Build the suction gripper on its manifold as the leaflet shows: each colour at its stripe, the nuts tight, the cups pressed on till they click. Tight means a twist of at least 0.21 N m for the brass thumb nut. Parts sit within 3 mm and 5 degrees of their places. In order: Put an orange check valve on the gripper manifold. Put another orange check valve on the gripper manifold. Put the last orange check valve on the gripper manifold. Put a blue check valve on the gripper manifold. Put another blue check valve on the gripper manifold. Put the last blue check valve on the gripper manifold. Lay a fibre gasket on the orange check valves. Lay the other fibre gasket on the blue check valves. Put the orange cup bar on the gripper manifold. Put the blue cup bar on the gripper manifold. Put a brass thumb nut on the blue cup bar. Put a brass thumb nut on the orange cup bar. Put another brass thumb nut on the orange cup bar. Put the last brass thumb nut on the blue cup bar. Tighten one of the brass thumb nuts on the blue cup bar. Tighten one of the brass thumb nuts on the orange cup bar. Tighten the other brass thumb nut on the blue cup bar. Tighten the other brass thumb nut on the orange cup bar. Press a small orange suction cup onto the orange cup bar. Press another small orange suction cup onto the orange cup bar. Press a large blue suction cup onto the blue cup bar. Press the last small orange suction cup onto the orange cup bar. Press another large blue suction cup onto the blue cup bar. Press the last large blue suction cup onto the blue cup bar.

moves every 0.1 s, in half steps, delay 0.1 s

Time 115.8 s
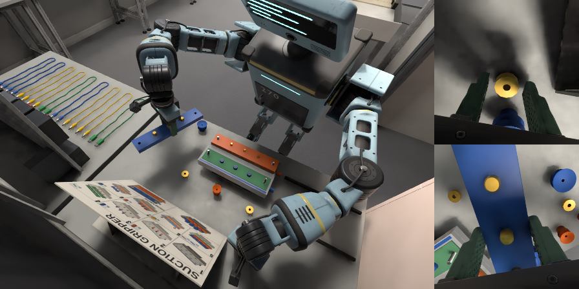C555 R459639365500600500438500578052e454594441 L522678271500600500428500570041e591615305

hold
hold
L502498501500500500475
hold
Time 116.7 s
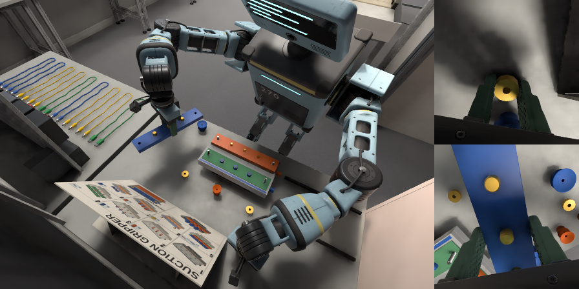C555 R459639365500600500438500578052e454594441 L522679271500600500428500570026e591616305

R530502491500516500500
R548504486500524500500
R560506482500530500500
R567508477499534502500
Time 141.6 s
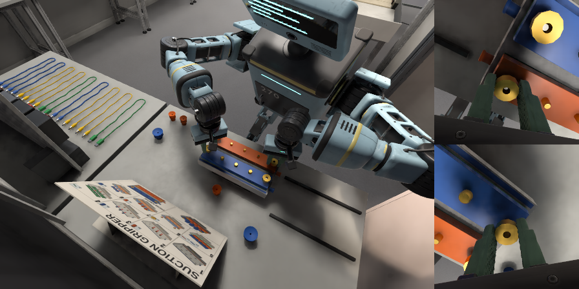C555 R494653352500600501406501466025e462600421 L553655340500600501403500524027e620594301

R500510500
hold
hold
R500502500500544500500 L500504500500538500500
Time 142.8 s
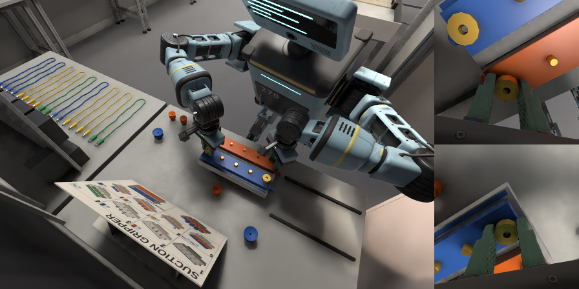C555 R494654352501600501442500581025e462597421 L553655340501600501480500598027e619598300

R500502500499602504500 L501504498503586502500
R500502500499602504500 L501504498502552501500
R500502500499604502500e502486504
R500502500499604502500 L501504498501504498500
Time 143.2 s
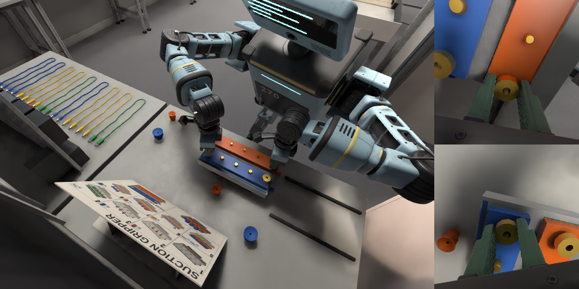C555 R494654352501600501525499597025e463593422 L553655340500600501537499593027e619600299

R500502500499596502500
R500502500499560502500e504486501
hold
hold
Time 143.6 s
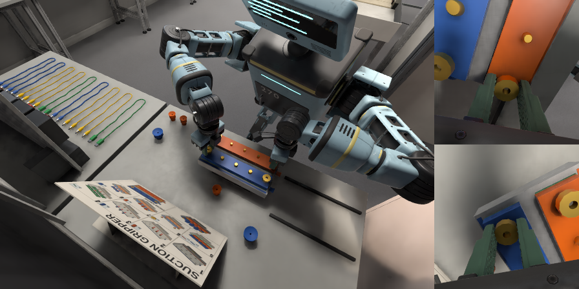C555 R494654352501600501573498568025e464591422 L553655340501600501537499593027e619600299

hold
R500502500499500502515 L501504498502500501514
R500502500499494502511 L501504498502494501509
R499500497499454502500 L501504498501458498500
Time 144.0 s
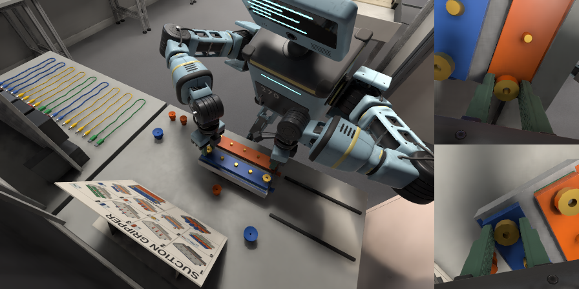C555 R494654352501600501573498569038e464591422 L553655340500600501537499593037e619600299

R499498497500412500500 L501500498499416497500e498488503
R500500500501394498500 L500498500499398497500
R502500501501392498500e497514498 L500498500498396499500
R501500498500390500500 L500498500498396499500
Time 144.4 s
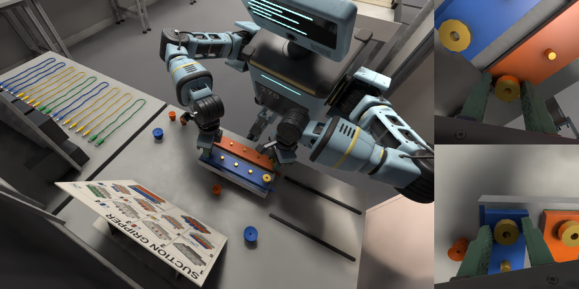C555 R494654352501600501507499600036e463594422 L553655340501600501467499594036e619598300

R501500498500390500500 L500500500500394500500e502484504
R500500500503392499500 L500500500500394500500
R500500500503392499500e498510499 L500500500499396497500
R500502500501390498500 L500500500499396497500e499482504
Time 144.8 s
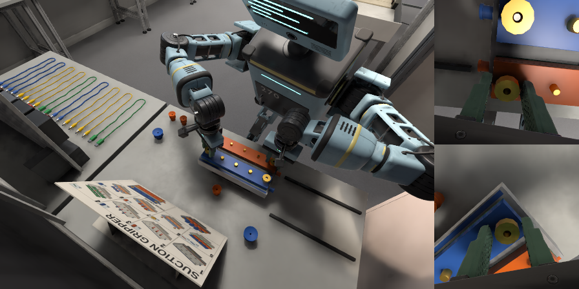C555 R494654352500600501439500579036e462597421 L553655340501600501414500551036e620596300

R500500500501390498500 L500500500498394499500
R500500500501392498500 L500500500498394499500
R500500500501392498500e498510499 L500500500500396500500e502488504
R500500500500390500500 L500500500500396500500
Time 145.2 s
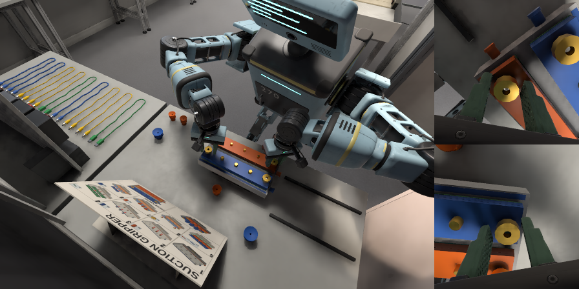C555 R494654352501600501400501498036e462600421 L553655340501600501407501464036e620592301

R500500500500390500500 L500500500498394499500e501480506
R500502500503392499500 L500500500499394497500
R500500500503392499500e499504497 L500498500498396499500
R501500498501390498500 L500500500498396499500e500480507
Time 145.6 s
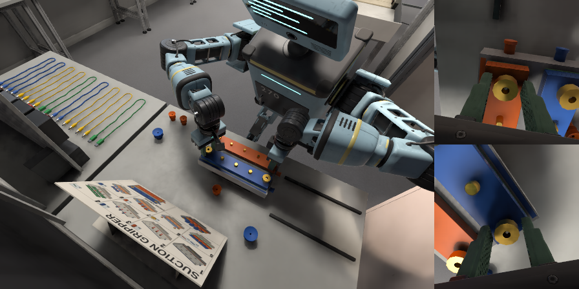C555 R494654352501600501426501432036e461602421 L553655340501600501452502413036e620589302

R500498500500390500500 L500500500498396499500
R500498500500392500500 L500498500498394499500
R500504500501392498500 L502502501501394498500e500482507
R501500498501390498500 L500500500500396500500
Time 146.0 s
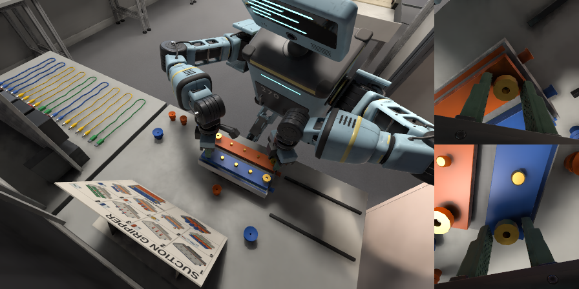C555 R494654352501600501500501400036e461603421 L553655340501600501529501404036e620586303

R500500500500390500500 L500500500498396499500
R500500500500390500500e500504500 L500500500499394497500e495478511
R500500500503398499500 L497500501499394497500
R500500500501438498500 L500500500498396499500
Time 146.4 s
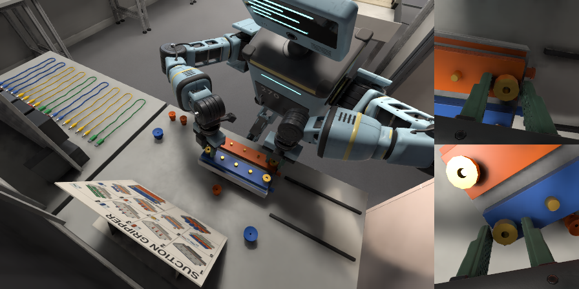C555 R494654352501600501579500439036e461606420 L553655340501600501593500463036e619580306

R500500500500478500480 L500500500498402499481e502496501
L500498500498438499500
R501500498500506500500 L500500500500486500500
R503500499500542500500 L500500500502542501500
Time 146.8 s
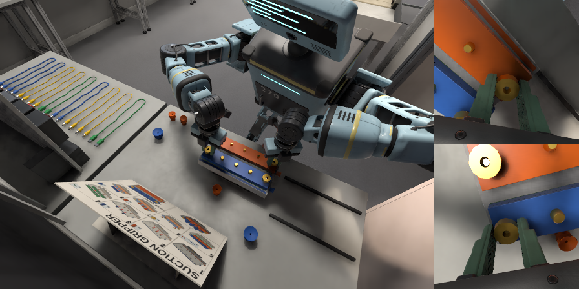C555 R494655352500600501584500446026e461606420 L553655340500600501600500507025e620579306

R503500499497582501500e501488503 L500500500502584501500
R503500499497600501500 L500500500502602501500e499524490
R501500498499604502500 L500500500502606501500
R501500498499604502500e502494497 L500500500501606503500
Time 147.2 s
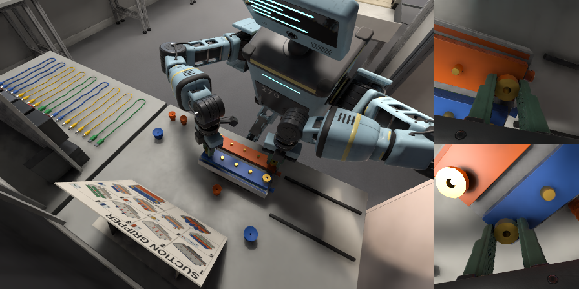C555 R494655352500600501531501405026e461605421 L553655340501600501581500441025e619584304

R501500498499602502500 L500500500503606502500e503520492
R501500498499602502500 L500500500503606502500
R501500498497602501500 L501500498503606502500
R501500498497602501500e502490501 L501500498503606502500e506514494
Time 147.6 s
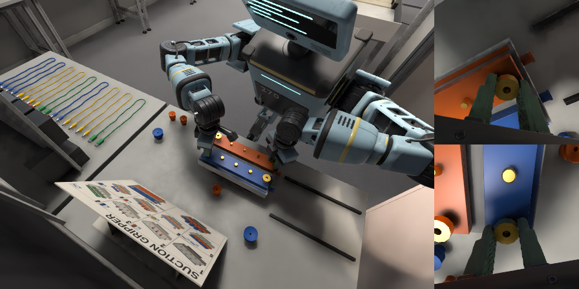C555 R494655352500600501465501406026e461603421 L553655340501600500523500403025e619587303

R501500498499602502500 L501500498503604502500
R501500498499602502500 L501500498503606502500
R501500498499602502500e500490500 L501500498503606502500
R501500498496602502500 L501500498503604502500
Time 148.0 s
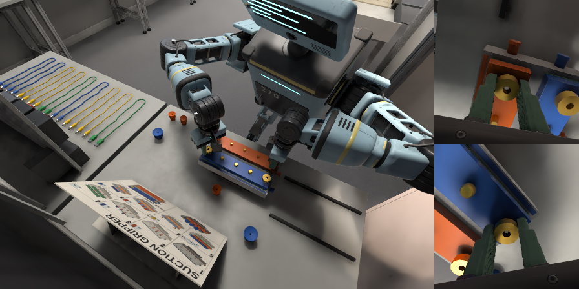C555 R494655352501600502406502466026e462601421 L553655340501600500438501422025e619592301

R501500498498602503500e502486501 L501500498504606501500e506514494
R501500498499602502500 L501500498504606501500
R501500498498602503500 L501500498502606501500
R501500498498602503500e504484501 L499500497502606501500e499510497
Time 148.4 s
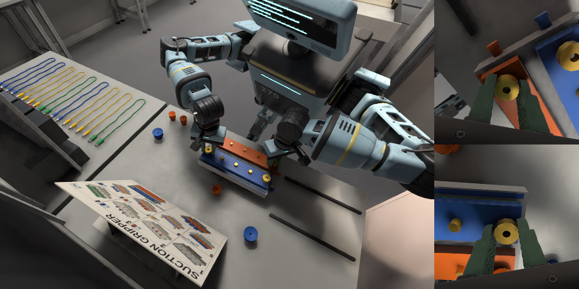C555 R494655352501600501409501542026e462599421 L553655340501600501400501491025e619596300

R501500498499602502500 L499500497502606501500
R501500498499602502500 L499500497502604501500
R500500500501602503500e504484501 L499500497502604501500e502512497
R500500500501600503500 L499500497503606502500
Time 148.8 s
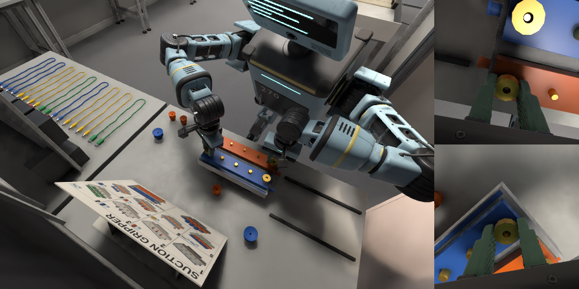C555 R494655352501600501464500593026e462596422 L553655340501600501424500565025e619598300

R498500499501600503500 L499500497503606502500
R498500499501602503500e506484499 L499500497503606502500e501512498
R498500499499602502500 L499500497503606502500
R498500499499602502500e506480502 L499500497503606502500e503510495
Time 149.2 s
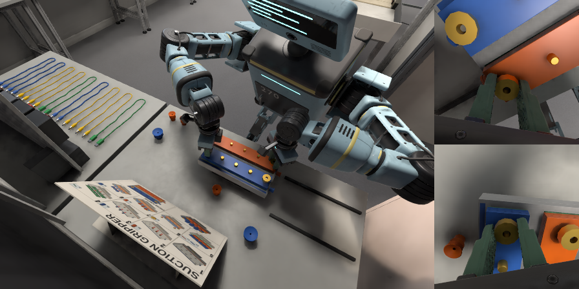C555 R494655352501600501530499595026e463594422 L553655340501600501484499599025e619600299

R498500499501596503500 L499500497503598502500
R500500500501560503500 L499500497502560501500
L499500497502522501500
hold
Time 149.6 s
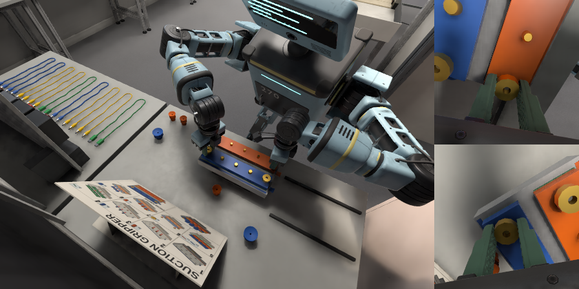C555 R494655352501600501576499565026e464591421 L553655340501600501540499592025e618602299

hold
R500500500500500500514 L499500497502498501514
R500500500500494500510 L499500497502492501511
R498500499500458500500 L500500500500456500500
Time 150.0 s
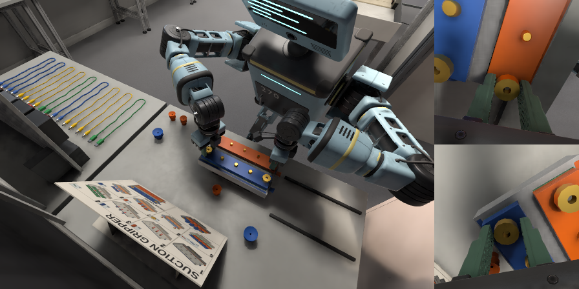C555 R494655352501600501575499567038e464591422 L553655339501600501539499592038e619603299

R500500500500420500500 L499500502500416500500e503484502
R500500500501402498500 L499500502500396500500
R500500500501398498500e496508502 L500500500499394497500
R500500500501398498500 L500500500499394497500
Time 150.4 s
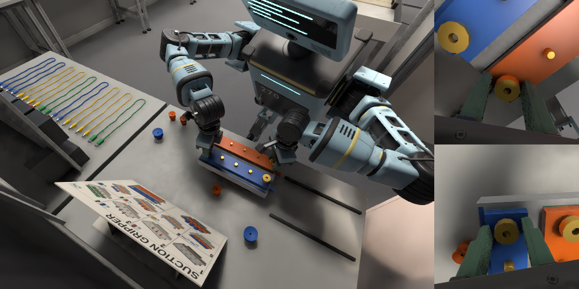C555 R494655352501600501526499597036e463594421 L553655340500600501479499598036e619600299

R500500500500398500500 L500500500498394499500
R500502500501398498500 L502500501498394499500e503486502
R500500500501398498500 L500500500500394500500
R501500498501398498500e498508499 L500500500500394500500e501482506
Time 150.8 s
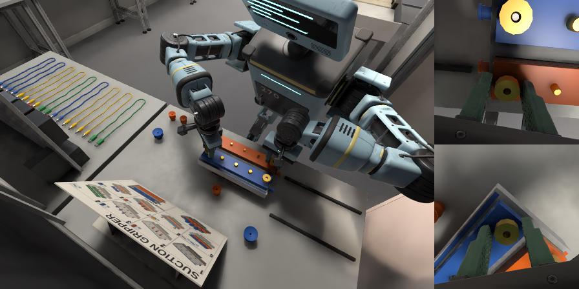C555 R494655352501600501450500587036e462597421 L553655340501600501415500552036e619598300

R500500500500400500500 L500500500499394497500
R500498500500400500500 L500500500499396497500
R500500500503398499500e499510497 L500500500498396499500e499486504
R500502500503398499500 L500500500498394499500
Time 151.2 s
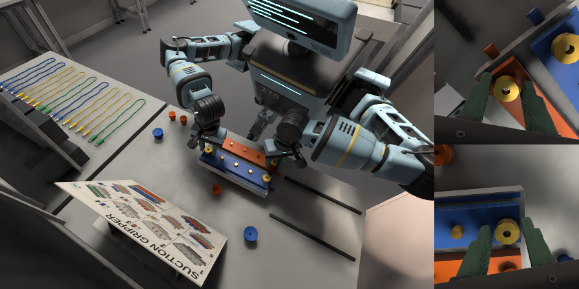C555 R494655352501600501404501528036e462599421 L553655340501600501403501476036e619595300

R500500500500398500500 L500498500498394499500
R500500500501398498500e498506499 L500500500498394499500e502484504
R500500500501398498500 L500500500498394499500
R501498498500398500500 L500500500498394499500e501480506
